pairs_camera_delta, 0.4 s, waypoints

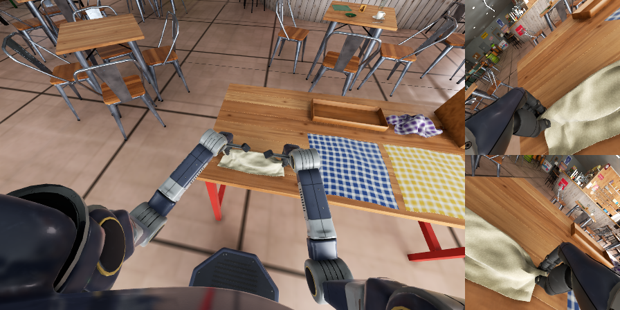R 219 32 736, 1 54 84, 20 -82 53, 1, tips 15 37 125, 20 53 126, 4 53 126, -13 47 122, -28 49 109. L -21 -18 771, 1 54 84, -21 82 -53, 0, tips 16 -38 125, 22 -53 126, 1 -51 126, -13 -47 122, -27 -48 109. Base. Head 12 54. Camera 661, 0 -58 -81

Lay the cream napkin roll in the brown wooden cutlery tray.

R: position x=+0 y=-8 z=-10 rotation rx=+2.7 ry=+0.4 rz=-0.3 grip=-1 thumb thumb_x=+5 thumb_y=+37 thumb_z=-19 index index_x=-1 index_y=-22 index_z=-11 middle middle_x=+1 middle_y=-12 middle_z=-6 ring ring_x=+0 ring_y=+0 ring_z=+0 little little_x=+0 little_y=+1 little_z=+0 | L: position x=-1 y=-7 z=-11 rotation rx=+2.7 ry=+0.3 rz=-0.3 thumb thumb_x=+4 thumb_y=-40 thumb_z=-22 index index_x=-4 index_y=+23 index_z=-11 middle middle_x=+3 middle_y=+11 middle_z=-7 ring ring_x=+0 ring_y=+0 ring_z=+0 little little_x=+0 little_y=-1 little_z=+0 | base forward=+0 left=+0 turn_left=+0.0 | head pan=-0.1 tilt=+0.0
